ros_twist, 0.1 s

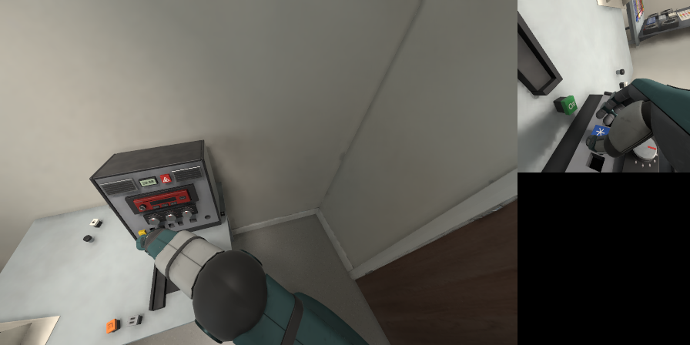R -69 696 104, 39 38 -84, -76 65 -6, 29, tips 15 24 124, 21 68 125, 4 69 125. Base. Head 42 48. Camera -2 226 790, 50 45 -74, 67 -74 0

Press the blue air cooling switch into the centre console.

twist: {linear: {x: 0.015, y: -0.006, z: -0.016}, angular: {x: 0.00, y: 0.00, z: 0.00}}
gripper: {position: 0.023}
thumb: {thumb_x: 0.001, thumb_y: 0.016, thumb_z: 0.000}
index: {index_x: 0.000, index_y: -0.026, index_z: 0.000}
middle: {middle_x: 0.000, middle_y: -0.025, middle_z: 0.001}
cmd_vel: {linear: {x: 0.000, y: 0.000}, angular: {z: 0.00}}
head: {pan: 0.00, tilt: 0.00}
